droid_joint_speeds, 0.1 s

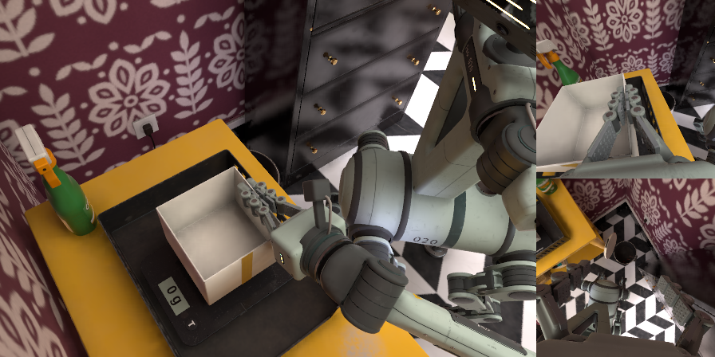R joints 151 32 -102 83 127 -102 52, 480 -124 1165, 33 8 -94, 2 -100 -8, 116. L joints 93 107 -79 119 -40 47 -46, 482 344 951, 66 -66 -36, -71 -71 0, 2. Torso joints 204. Camera 426 675 1466, 6 -57 -82, -99 -16 4

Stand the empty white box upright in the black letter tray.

[0.01, -0.03, 0.01, -0.07, 0.01, -0.04, -0.02, 0.00, -0.09, 0.07, -0.16, 0.04, 0.10, -0.13, -0.27, 1.00, -0.018]
